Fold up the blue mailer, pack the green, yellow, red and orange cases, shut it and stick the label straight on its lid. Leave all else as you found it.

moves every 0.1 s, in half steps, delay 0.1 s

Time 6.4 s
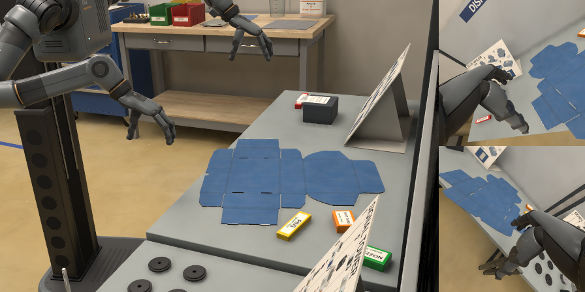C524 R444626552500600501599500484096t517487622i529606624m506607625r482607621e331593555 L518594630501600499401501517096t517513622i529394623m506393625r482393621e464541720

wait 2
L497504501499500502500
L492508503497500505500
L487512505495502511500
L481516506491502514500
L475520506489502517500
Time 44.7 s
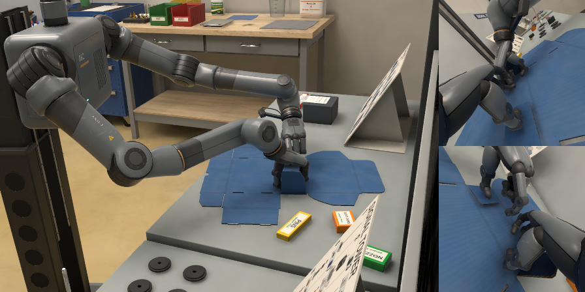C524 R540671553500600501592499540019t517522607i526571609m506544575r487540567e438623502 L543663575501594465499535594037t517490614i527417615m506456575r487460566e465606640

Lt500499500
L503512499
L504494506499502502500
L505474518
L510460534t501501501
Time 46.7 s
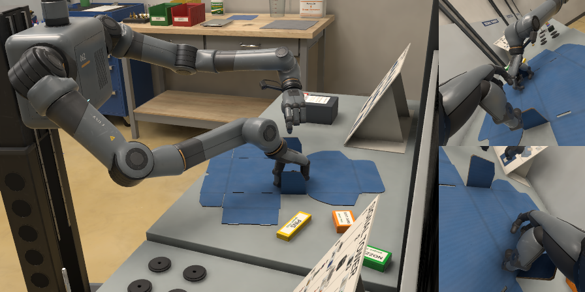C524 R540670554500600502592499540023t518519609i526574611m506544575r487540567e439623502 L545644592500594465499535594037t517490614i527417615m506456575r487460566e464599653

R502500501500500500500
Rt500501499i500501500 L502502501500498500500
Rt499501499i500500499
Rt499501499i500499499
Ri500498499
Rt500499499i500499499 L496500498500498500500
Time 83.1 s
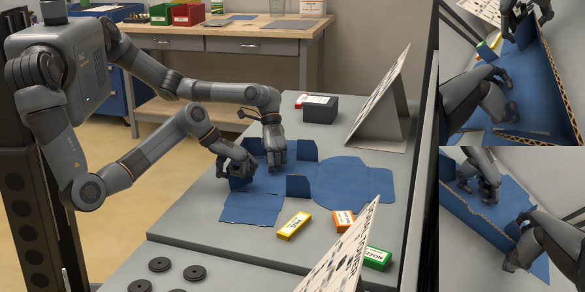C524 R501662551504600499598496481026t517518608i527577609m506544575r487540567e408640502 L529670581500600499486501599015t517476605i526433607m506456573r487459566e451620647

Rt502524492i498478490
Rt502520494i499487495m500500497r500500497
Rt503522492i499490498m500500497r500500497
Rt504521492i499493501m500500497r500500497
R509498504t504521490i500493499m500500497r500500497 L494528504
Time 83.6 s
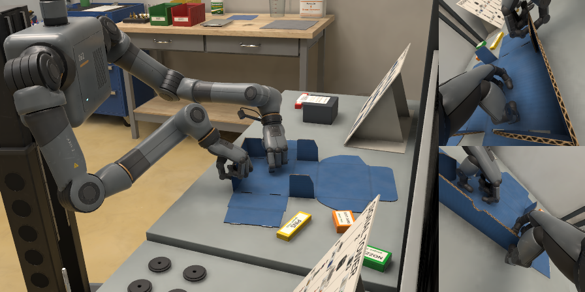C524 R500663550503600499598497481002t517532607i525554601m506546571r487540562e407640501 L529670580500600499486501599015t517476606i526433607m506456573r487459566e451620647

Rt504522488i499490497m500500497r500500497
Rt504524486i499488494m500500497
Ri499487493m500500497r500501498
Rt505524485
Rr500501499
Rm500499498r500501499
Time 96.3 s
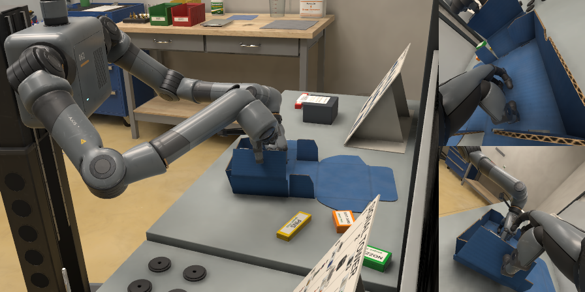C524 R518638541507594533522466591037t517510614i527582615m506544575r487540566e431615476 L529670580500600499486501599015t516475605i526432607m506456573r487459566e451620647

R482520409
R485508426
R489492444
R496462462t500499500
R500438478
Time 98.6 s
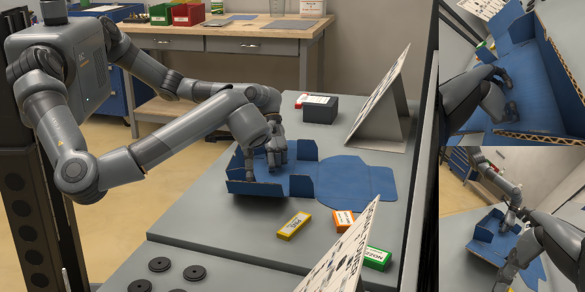C524 R512630519507594533522466591096t517464607i532630606m506631608r480630605e422612465 L529670580500600499486501599015t516476605i526432607m506456573r487459566e451620647

R506500565491506505500t500512510i499488510m500487510r501488509 L505462504503504499500t501506502i501494502m500500502r500500501
R503496590487508505500t500512507i498486509m500487508r501489508 L518424509503510493500t500505501i500494501
R501500603485508504500t500511505i498486508m500487507r501489507 L526406510505514489500
R501508607485508504500i499487507m500488506r501489506 L530404512505518489500
R502522601485510504500i499489505m500489504r501488504 L536408513505520489500
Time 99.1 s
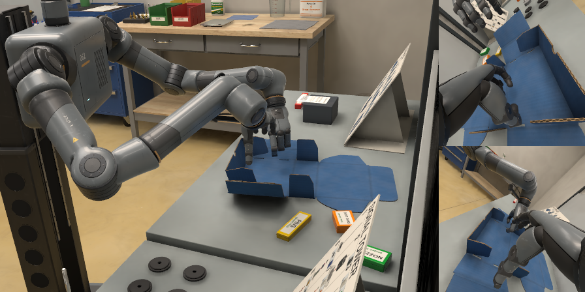C524 R514631541505597522530478593096t517479618i530610621m506611622r482612618e428612469 L533654582505600502495498600025t517482608i527425609m506456575r487459566e454615649

R503538595484510506500t500502501i499489503m500490502r501489502 L538410514507518490500
R502552588484510506500t500504502i499492501m500489500r501490501 L548436516508518488500
R501564580485510504500t499507503i499490500m500489500r501488500 L563480522506520487500
R502570579485510504500t499512504i499489500m500489500r501489500 L565524522505518489500
R503574577485510504500t500511502i499489500m500488500r501489500 L557550519507516490500
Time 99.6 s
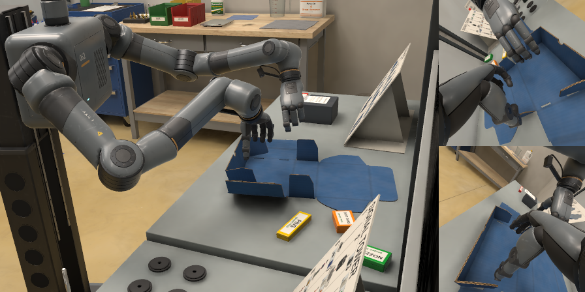C524 R514644565501600507539493592090t517487622i528593625m506593625r483593621e438614482 L547639588517598506513492599025t517482608i527425609m506456575r487459566e465603645

R502572570489508504500t500509501i499489500m500488500r501488500 L543554516507514490500
R501570558t500510500i499489500m500488500r501488500 L529544509504510491500
R498562541t500512500i499489500m500488500r501488500 L515536505503506495500
R498552521t500512500i499488500m500488500r501488500 L506538501
R500542509t500512500i499489500m500493500r501493500 L501538498
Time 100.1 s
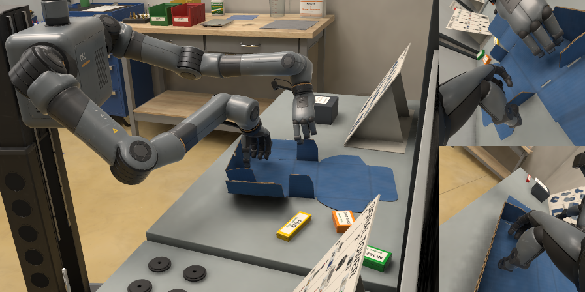C524 R514662580498600500543501590054t517505624i526576625m506575625r485575621e441618496 L556652591523597508522487597025t517482608i527425609m506456575r487459567e469598636

R501532503t500511500i499494500m500494500r501494500 L500532500
R499524502t500511500i500496500 L500522500
R499524497t500512500
R499528497t500513500
Rt501510499i500495499m500497499 L504504502
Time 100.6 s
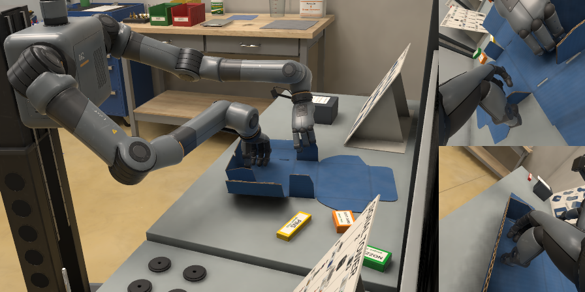C524 R515666581499600501543500590037t517514624i525567625m506567625r486567621e441619499 L555657590524597508522487597025t517482608i527425609m506456575r487459567e469599633

R498530499t502528494i499486496m500493498 L505506504
R498530499500500500500t504542487i498478492m500489496
Rt504544485m500491496
Rt503524491i500494497m500496498
Rt499485506i501515505m500511504
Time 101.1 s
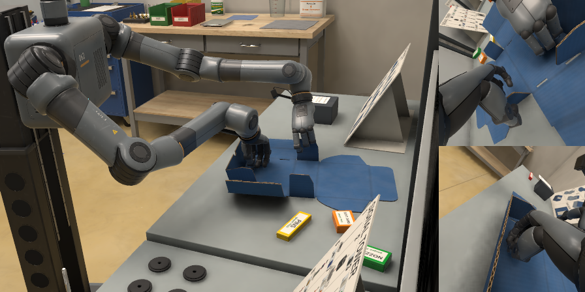C524 R515668582500600500543500590000t517543617i524551619m506556620r486565620e441620499 L556658591524597508521487597025t517482608i527425609m506456575r487459567e469599633

R500518496t500484506m500514505
R502502501500500500500t500483506i501515505m500515505r500503501
Rt500483505i501514504m500512504r500501500
Rt500486503i501511502m500508503
Rt499488502r500499500
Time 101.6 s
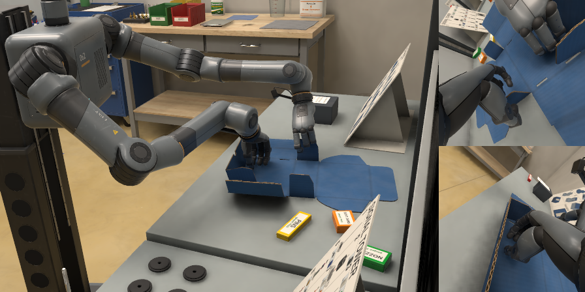C524 R515666582501600501543499590021t518531623i525566625m506570625r486567621e441620499 L556658591524597508521487597025t517482608i527425609m506456575r487459567e469599633

Rm500503502
R499516493t499491501i500499500m500502501
R497526488497500505500t499492501i500496499m500501500 L498500499
R495534482i500495499m500500501 L496500498501500498500
R494534481m500499500
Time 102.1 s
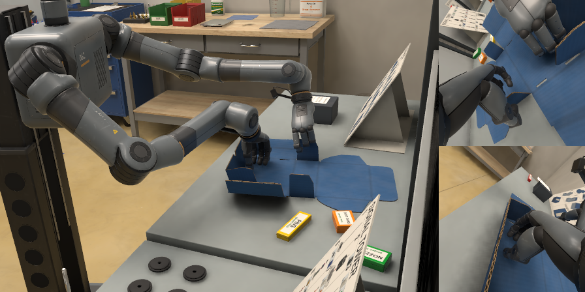C524 R515666582500600501543499590027t517527623i526569625m506571625r486567621e441619499 L555657591524597508521487597025t517482608i527425609m506456575r487459567e469600634

R494534484m500497500
Rm500496500 L505504498499500502500
R496534485m500495500 L504502497
R496534485496502505500t498491502m500494500
Rm500493499
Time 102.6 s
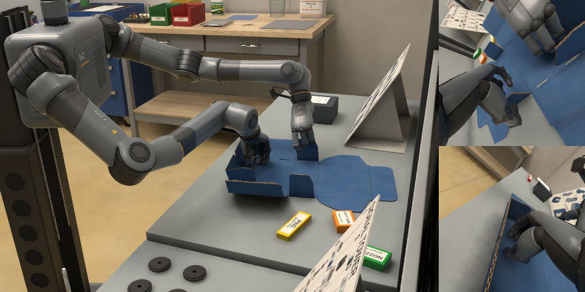C524 R515666582501600501543499590025t517528623i525567624m506572625r486567621e441620498 L555657591524597508521487597025t517482608i527425609m506456575r487459567e468600634

Rm500492499
Rt499490502m500494499 L504504500
R499534488498500504500t499488502m500498500 Lt500499500i500501500
R499534488t499486502m500502500 L507506499t500495500i499505500
R499536488 L512508499
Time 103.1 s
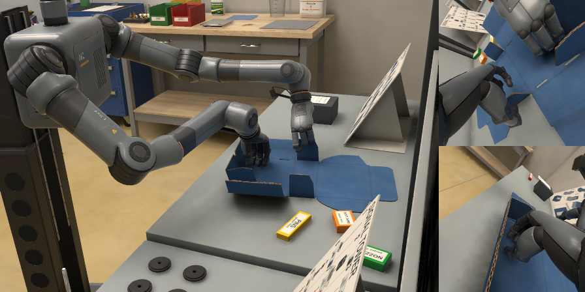C524 R514666581500600500543500590018t517530623i525567624m506564625r486567621e441619499 L555657591524597508521487597024t517482608i527425609m506456575r487459567e468600634

Rt499485502i500500501 L510506498500502500500i499505500
Rt499485502 L507504499t500498500i499505500
Rt499484502 Li499505500
Lt500498500i499505500
Rt499484502 Lt500497500i499505500
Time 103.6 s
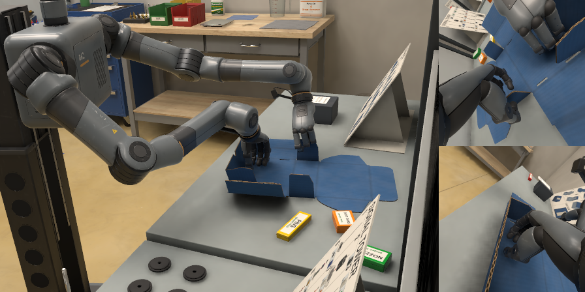C524 R514666582500600500543500590020t517529623i525565625m506566625r486567621e441619499 L556658591525597507522487597015t517477608i526434609m506456575r487459567e469599632

Lt500496500i499505500
Rt499484502i500503500 Lt500496500i499505500
Lt500496500i499505500
Rt499483502 Lt500497500i499505500
Ri500503501 Lt500497500i499505500
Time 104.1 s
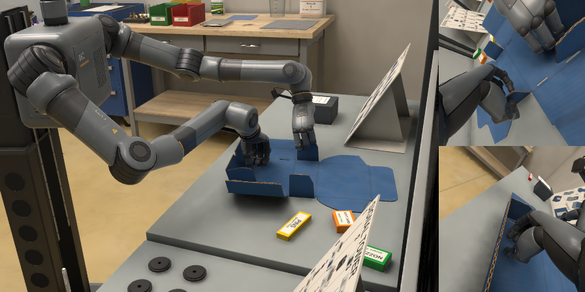C524 R514666582500600500543500590021t517529623i525566624m506566625r486567621e441619499 L556658591525597507522487597006t517471608i525442609m506456575r487459567e469599633

L500504500t500497500i499505500
Rt499482502 L493504501t500496500i500505500
L485502504t500495500i500504500
L478500505499498502500t500495500
Rt499481502 L475500506t501498499i500502499
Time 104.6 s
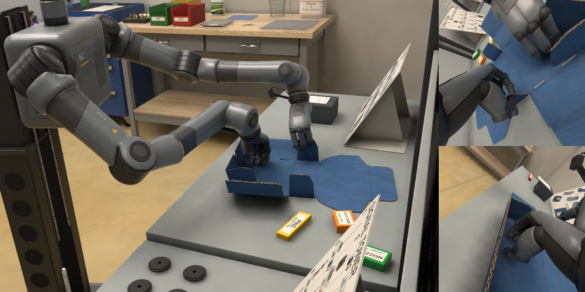C524 R515666582500600500543500590021t517529623i525566625m506566625r486567621e441619499 L553658592525597507522487597000t517466608i524448609m506456575r487459567e467602636

L476502504501498503500t502489494i499511492m500500498r500500498
R496538485 L480504504t504481488i499518485m500500497r500500497
Rt499480502i500504501 L484506501500500504500t504477486i499519484m500500497r500500497
L488508503m500500497r500500497
L488510501499498502500m500500497r500500497
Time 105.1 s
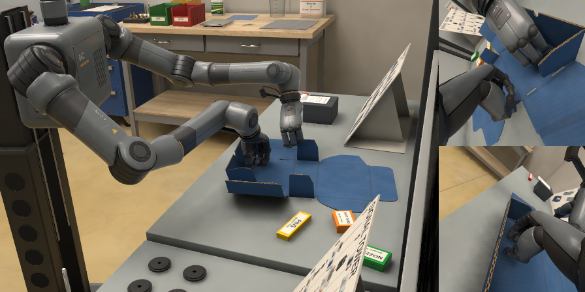C524 R514666582500600500543500590021t517529623i525566625m506566625r486567621e441619499 L546658593523597508521487597000t516459605i524453607m506456572r487459563e462607644

Rt499479502 L488512501i499517486m500500497r500500497
L488512501501498503500t505488494i499510492m500500497r500500497
L490512502t505489495i499509493m500500497r500499498
L490514502
Ri500504501 L488516501499498502500t505489495i499509493
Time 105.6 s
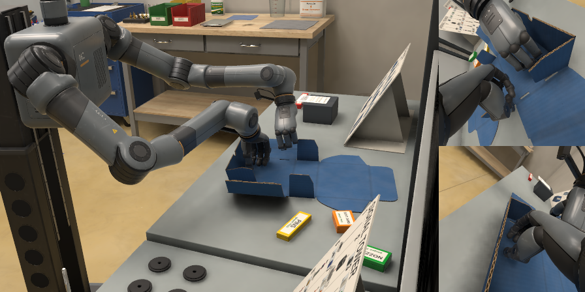C524 R515666582500600500543500590021t517528623i525566625m506566625r486567621e441619499 L542660594522597508520487597000t514458605i524454607m506456567r487459559e460610647

Rt499478502i500505501 L488516501
L493512501501500503500i499510493
Rt499478501
Li499509493
Lt505491496i500508494
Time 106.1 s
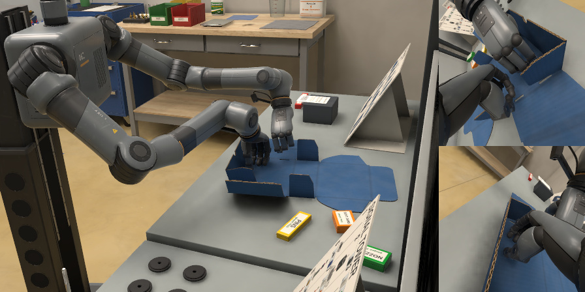C524 R515666582500600500543500590023t517527624i525567625m506566625r486567621e441619499 L539662594521597509519487597000t514458605i524453607m506456567r487458559e457612648

Lm500500501r500500501
Rt499482501 Lt505490495i499509493
Ri500503500 Lt505488494i499511492
Rt499484501
Rt499485501 Lt505489494i499510492m500500499
Rt499486502i500501501 Lt504491495i499508494
Rt499487502 Li499509494m500499500
Rt499488502 Lt504489495i499510493
Rt499489501
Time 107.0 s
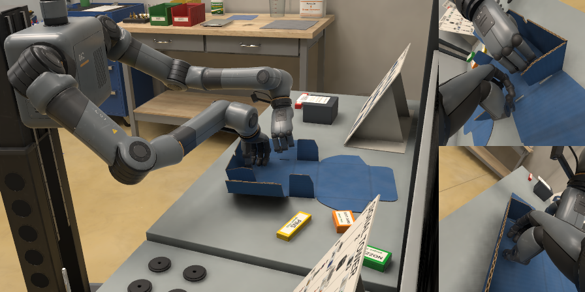C524 R514666582500600500543500590026t517524624i525568625m506566625r486567621e441619499 L539662594520598509519487597000t515458606i524453607m506456567r487458560e458611648

Ri500501500 Lt504491495i499508494
Rt499490501i500499500 Lt504494497i499506496m500501500
R498538486t499491502 Lt504493496i499506495m500501501
Lt504491495i499509494
Rt499492502 Lt505487493i499511491m500499500
Rt499492501 Lt505486492i499512490m500500499
Rt499492501i500498499 Lt505489494i499510492m500500499r500500499
Rt499493501i500497499 Lt505491495i500509494
Lt505490495i499510493
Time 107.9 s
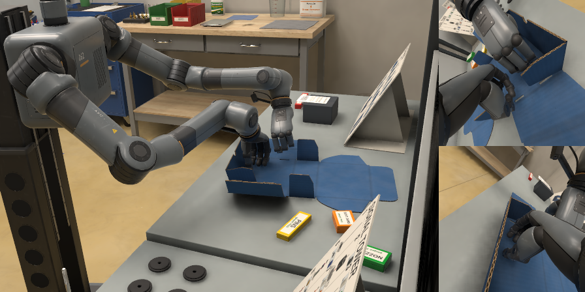C524 R514666582499600500543501590026t517525624i525568625m506566625r486567621e441619499 L539662594520598509519487597000t514457605i524453607m506456567r487458560e458611648

Rt499493501i500499500 Lt505489494
Lt505491495i499509493
Ri500501500 Lt505492496i500508494r500500501
Rt499493501 Lt505491495i500509494
Li499510493
Li499509493
Rt499493501i500501501 Li500509494
hold
Rt499494501
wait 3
Rt499495500
hold
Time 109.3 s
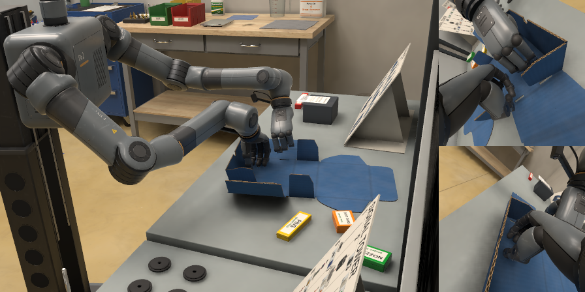C524 R514666581499600500543501590023t517526624i525566625m506566625r486567621e441619499 L539662594521597509519487597000t514457606i524452607m506456567r487458560e458611648

Ri500502500
Rt499497501i500503501 L504496500t504494497i499506496m500500501r500500501
L504484500t503505501i501493500m500500504r500501503
L512470499t501518503i502479502m500500506r500501505
Rt499498501i500503501 L522460495499502497500t501521501i502475502m500500506r500501505
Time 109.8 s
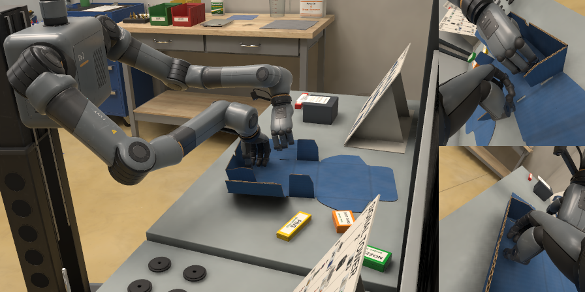C524 R514666581500600500543500590023t517526623i525566625m506566624r486567621e441619498 L539659594520598509519487597000t516460606i524449607m506456570r487459562e458611649

L538466494499504497500t501519501i502480501m500500504r500500504
L557486492499504497500t501511500r500500502
L568502488t501505500
Rt499498501 L569512487501502498500
Ri500503500 L552518490
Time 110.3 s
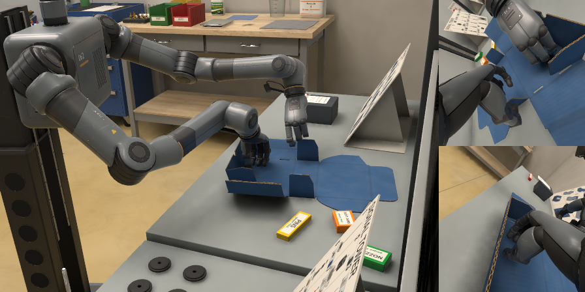C524 R514666581500600500543500590023t517526623i525566625m506566624r486567621e441619498 L552653592523597507521488597025t517482608i527425609m506456575r487460567e465603641

Rt499499501 L524524496
L508524502501500498500
Ri500502501 L505520503
Rt498497501 L506516501
hold
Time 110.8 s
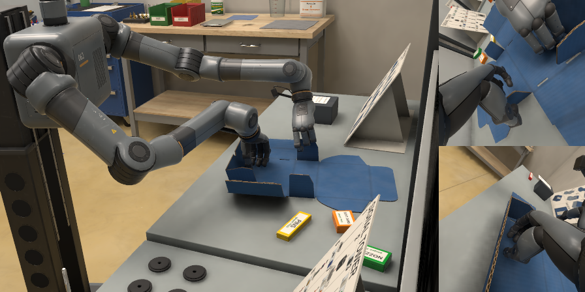C524 R514666581499600499543501590023t517527623i525567624m506566624r486567621e441619498 L556657591524597508522487597025t517482608i527425609m506456575r487460567e469599632

Ri500502501
L504504500
hold
Rt498498501
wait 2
L506508501
hold
